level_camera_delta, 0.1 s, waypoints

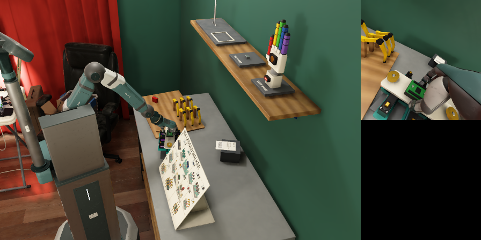R -58 1151 1481, 2 97 23, 100 -2 -3, 29, tips 15 16 124, 15 77 126, 6 44 65. Base. Camera 1258, 0 58 81, 100 0 0

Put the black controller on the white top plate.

R500500500500500500502t500499501i500502500m500500506 B500500501
